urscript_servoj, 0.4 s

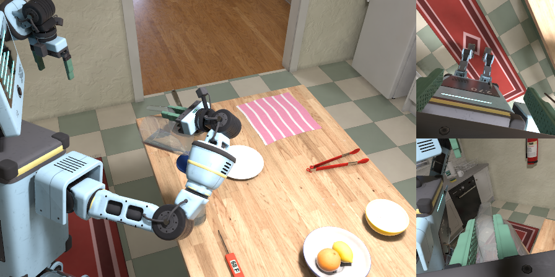R joints -2 90 55 88 -14 94 127, 327 -425 1378, 12 97 -22, 99 -12 0, 22. L joints 158 3 -80 68 -42 115 -98, 298 -25 1428, 0 0 -100, 0 -100 0, 110. Torso joints 480. Camera -526 -961 2188, 67 31 -68, 43 -90 1
servoj([-0.0365, 1.5759, 0.9659, 1.5287, -0.2507, 1.6465, 2.2142]) # right
rq_move(204) # right
servoj([2.7503, 0.0463, -1.3966, 1.1877, -0.7372, 2.0104, -1.7187]) # left
rq_move(0) # left
set_torso([0.480])

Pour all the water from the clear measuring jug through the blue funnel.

servoj([-0.0355, 1.5689, 0.9654, 1.5277, -0.2408, 1.6430, 2.2158]) # right
rq_move(255) # right
servoj([2.7501, 0.0471, -1.3965, 1.1890, -0.7369, 2.0101, -1.7183]) # left
